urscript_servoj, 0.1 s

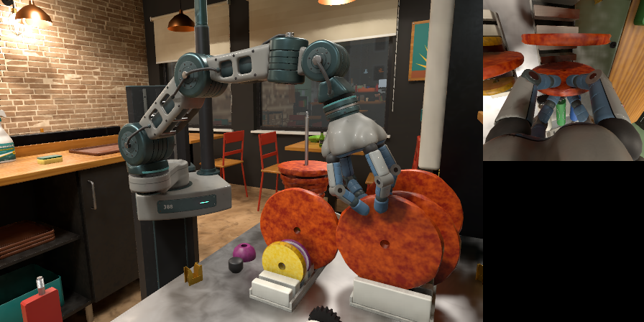R joints 23 -60 44 52 -1 64 45, 680 293 199, 27 21 -94, 96 -14 24, 20, tips 0 -20 156, 20 0 156, 0 19 157, -20 0 156. Torso joints 565. Base. Camera 1122 -96 382, -93 31 -19, 32 95 -3
servoj([0.3952, -1.0414, 0.7750, 0.8993, -0.0200, 1.1166, 0.7782])
rq_move(223)
set_thumb([0.000, -0.020, 0.156])
set_index([0.020, 0.000, 0.156])
set_middle([0.000, 0.019, 0.157])
set_ring([-0.020, 0.000, 0.156])
set_torso([0.565])
set_base([0.000, 0.000, 0.0000])

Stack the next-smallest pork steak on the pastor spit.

servoj([0.4245, -1.0429, 0.6662, 0.9089, -0.1037, 1.1677, 0.9007])
rq_move(246)
set_thumb([0.000, 0.007, 0.139])
set_index([-0.021, 0.000, 0.124])
set_middle([0.000, -0.023, 0.123])
set_ring([0.021, 0.000, 0.124])
set_base([0.000, 0.000, -0.0004])
